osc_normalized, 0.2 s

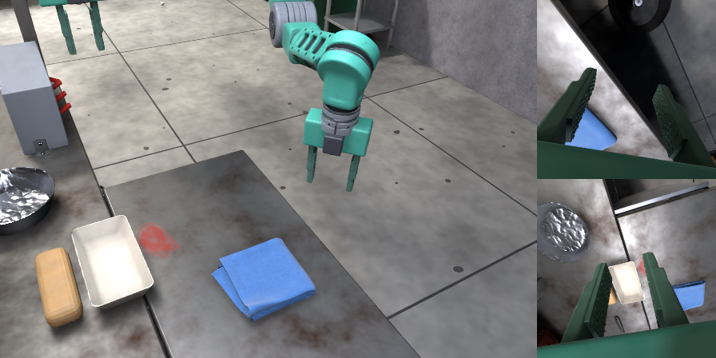R 499 22 1233, 1 0 -100, -70 71 0, 36. L 456 473 1025, 0 0 -100, 2 100 0, 65. Base. Camera 1133 538 1561, -75 -21 -62, -29 96 3

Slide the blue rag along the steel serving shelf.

[0.000, 0.000, 0.000, 0.000, 0.000, 0.000, 0.31, 0.254, -0.096, -0.005, 0.000, -0.005, -0.139, -0.25, 0.000, 0.000, 0.000]
